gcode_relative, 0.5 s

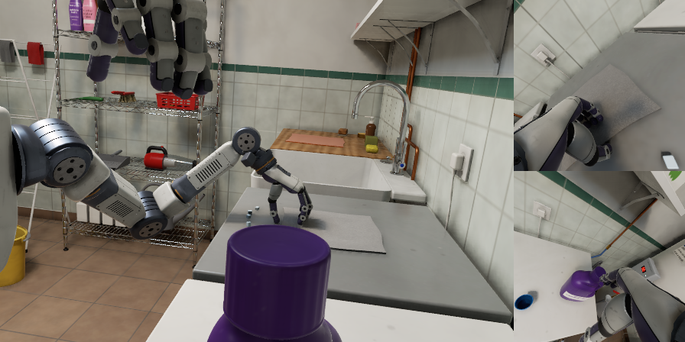R 537 71 1220, 0 0 -100, 100 0 0, 96, tips 15 -12 123, 21 106 124, 4 106 125, -13 107 122, -28 104 102. L 263 706 867, 7 4 -100, -85 -52 -8, 43, tips 15 -18 124, 21 -76 125, 4 -76 125, -12 -77 122, -27 -78 109. Base. Camera 803 -118 1228, -60 76 -24, 77 63 7

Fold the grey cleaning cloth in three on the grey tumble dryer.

T2 G91 G1 X5.2 Y2.4 Z0.4 A-0.5 B1.1 C-0.1 S29.2
T2 M100 (thumb) 0.3 -10.3 -1.0
T2 M100 (index) 0.0 8.4 -0.5
T2 M100 (middle) 0.1 6.4 -0.5
T2 M100 (ring) 0.0 10.9 0.1
T2 M100 (little) -0.1 10.2 0.0
